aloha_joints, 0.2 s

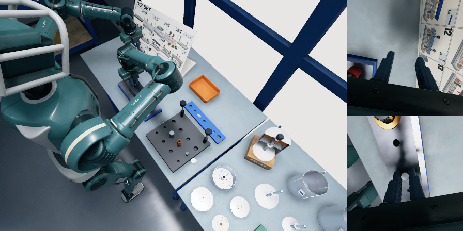R joints 103 0 -111 95 -78 68 8, 371 74 969, 0 1 -100, 99 -13 0, 14. L joints 98 45 -109 86 96 -77 -57, 520 264 969, 0 0 -100, 99 -11 0, 40. Torso joints 443. Base. Camera 74 -529 1808, 33 34 -88, 73 -68 1
[1.709, 0.783, -1.910, 1.505, 1.683, -1.336, -0.992, 0.36, 1.804, -0.004, -1.936, 1.658, -1.356, 1.185, 0.135, 0.13, 0.443, 0.000, 0.000, 0.000]

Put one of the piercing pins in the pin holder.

[1.709, 0.783, -1.910, 1.504, 1.684, -1.337, -0.992, 0.36, 1.805, -0.005, -1.935, 1.658, -1.354, 1.189, 0.135, 0.00, 0.443, 0.000, 0.000, 0.000]
